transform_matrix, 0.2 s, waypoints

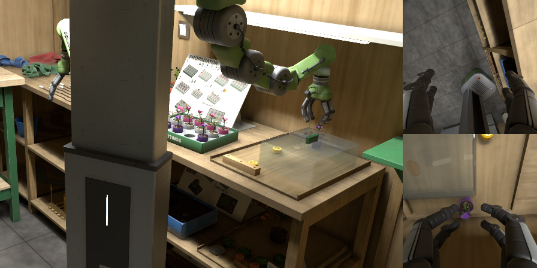R 619 -467 968, 8 -4 -100, 46 89 0, 41, tips 18 -29 147, 18 29 146, -18 29 146, -18 -29 147. L 333 460 982, 0 0 -100, 64 -77 0, 126, tips 18 74 147, 18 -74 147, -18 -74 147, -18 74 147. Base. Camera -1144 -560 1473, 90 29 -33, 33 -94 8
right matrix: -0.883 0.462 0.080 0.619 0.460 0.887 -0.044 -0.467 -0.092 -0.002 -0.996 0.968; gripper: 0.041; thumb: 0.018 -0.029 0.147; index: 0.018 0.029 0.146; middle: -0.018 0.029 0.146; ring: -0.018 -0.029 0.147
left matrix: 0.767 0.642 -0.001 0.333 0.642 -0.767 -0.001 0.460 -0.001 0.000 -1.000 0.982; gripper: 0.126; thumb: 0.018 0.074 0.147; index: 0.018 -0.074 0.147; middle: -0.018 -0.074 0.147; ring: -0.018 0.074 0.147
base: 0.000 0.000 0.000

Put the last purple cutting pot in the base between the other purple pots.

right matrix: -0.882 0.463 0.087 0.624 0.460 0.886 -0.051 -0.483 -0.101 -0.005 -0.995 0.963; gripper: 0.040; index: 0.018 0.028 0.146; middle: -0.018 0.028 0.146
left matrix: 0.771 0.637 -0.003 0.333 0.637 -0.771 0.002 0.460 -0.001 -0.003 -1.000 0.981
base: 0.000 -0.001 -0.001
